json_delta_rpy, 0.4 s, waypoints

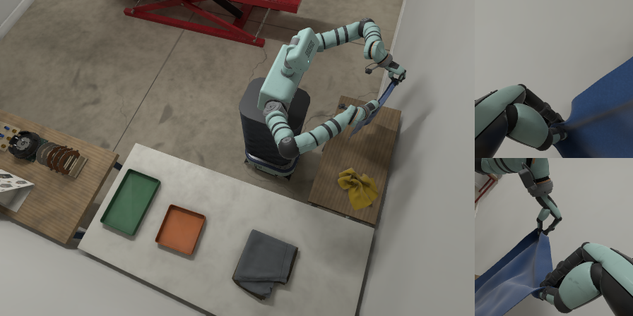R 477 -85 453, 24 34 -91, 52 74 42, 0, tips 13 27 103, 17 35 103, 4 35 103. L 547 103 452, 42 -5 -90, -90 11 -43, 0, tips 12 -31 104, 18 -40 105, 3 -39 106. Base. Camera 288 -882 1580, -23 29 -93, 90 42 -10

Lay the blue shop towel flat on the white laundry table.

{"right": {"position": {"x": -3.2, "y": 1.0, "z": 4.7}, "rotation": {"roll": -0.2, "pitch": 0.1, "yaw": -0.7}, "thumb": {"thumb_x": 4.2, "thumb_y": 29.2, "thumb_z": -14.1}, "index": {"index_x": -3.3, "index_y": -17.3, "index_z": -11.1}, "middle": {"middle_x": 1.2, "middle_y": -7.4, "middle_z": -4.8}}, "left": {"position": {"x": 3.3, "y": -2.6, "z": 4.6}, "rotation": {"roll": 0.0, "pitch": 0.1, "yaw": -1.6}, "thumb": {"thumb_x": 5.5, "thumb_y": -33.3, "thumb_z": -17.9}, "index": {"index_x": -2.8, "index_y": 21.7, "index_z": -12.9}, "middle": {"middle_x": 2.4, "middle_y": 12.6, "middle_z": -8.0}}}
